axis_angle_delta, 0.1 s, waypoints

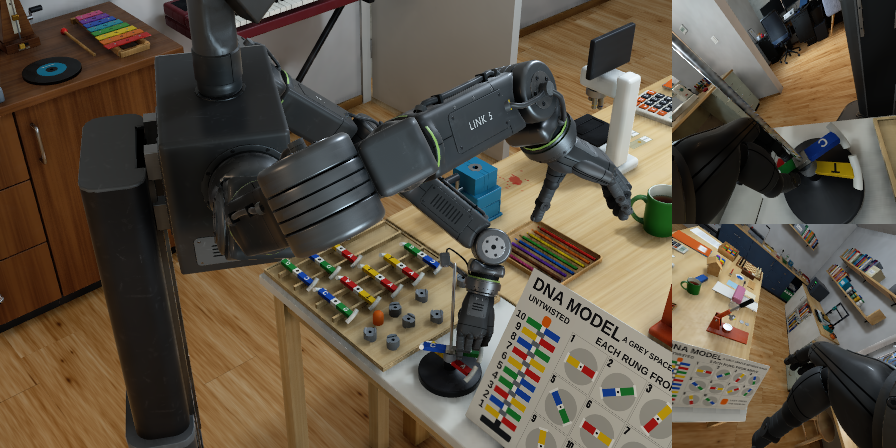R 461 -275 607, 0 0 -100, 100 0 0, 81, tips 13 -10 103, 18 89 104, 3 89 105, -11 90 102, -24 88 86. L 436 58 69, -12 5 -99, 39 92 0, 9, tips 13 -23 105, 13 -52 106, 6 -38 53, -9 -36 47, -18 -35 43. Base. Camera 28 -1148 1266, 12 80 -58, 98 -18 -4

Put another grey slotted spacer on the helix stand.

right position: 0.0 0.0 0.0; rotation: -0.57 -0.76 0.32 0.1
left position: 0.1 0.0 1.0; rotation: 0.32 -0.04 0.95 0.2; gripper: 2.6; thumb: 0.0 1.2 0.0; index: 0.0 -1.4 0.0; middle: 0.0 0.1 0.5; ring: 0.0 0.1 0.5; little: 0.0 0.1 0.4
base: 0.0 0.0 0.0
